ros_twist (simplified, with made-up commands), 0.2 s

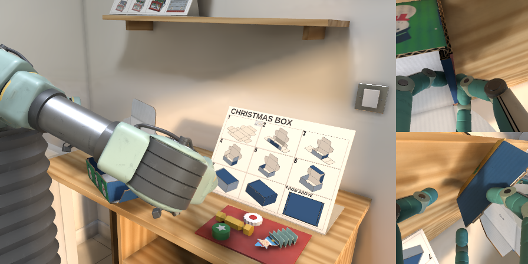R 442 -237 80, 27 78 -57, 7 57 82, 69, tips 0 -42 147, 37 21 147, -37 21 147. L 508 133 68, 53 6 -85, -17 99 -3, 9, tips 0 -3 143, 13 -20 142, -11 -2 138. Base. Camera -151 -862 540, 73 61 -31, 65 -76 3

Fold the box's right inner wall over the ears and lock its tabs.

right_twist: {linear: {x: -0.076, y: 0.082, z: -0.066}, angular: {x: 0.00, y: 0.00, z: 0.00}}
right_gripper: {position: 0.069}
right_thumb: {thumb_x: 0.000, thumb_y: 0.000, thumb_z: 0.000}
right_index: {index_x: 0.000, index_y: 0.000, index_z: 0.000}
right_middle: {middle_x: 0.000, middle_y: 0.000, middle_z: 0.000}
left_twist: {linear: {x: 0.000, y: 0.000, z: 0.000}, angular: {x: 0.00, y: 0.00, z: 0.00}}
left_gripper: {position: 0.021}
left_thumb: {thumb_x: 0.000, thumb_y: 0.000, thumb_z: 0.000}
left_index: {index_x: 0.000, index_y: 0.000, index_z: 0.000}
left_middle: {middle_x: 0.000, middle_y: 0.000, middle_z: 0.000}
cmd_vel: {linear: {x: 0.000, y: 0.000}, angular: {z: 0.00}}
